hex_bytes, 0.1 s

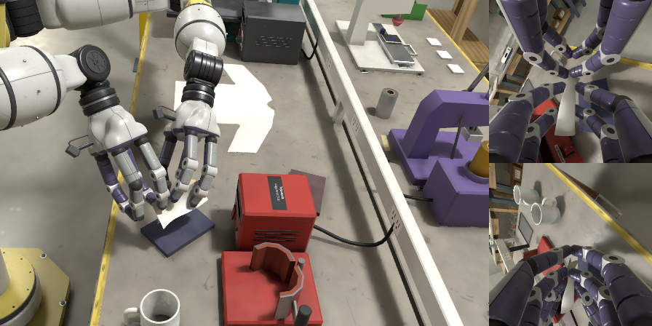R -136 822 793, 46 76 -46, -54 64 54, 0, tips 30 -8 235, 29 11 235, -29 6 232, -29 -16 238. L -59 837 850, -7 60 -79, -55 64 54, 17, tips 29 22 234, 29 -21 235, -29 -14 234, -29 14 234. Camera 1842, 8 64 76, 99 -12 0

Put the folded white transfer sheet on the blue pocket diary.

800800800800800800FFF800800800800800800800800800800800800800800800800800800F8980082283D8007AB8488007488588008C285A
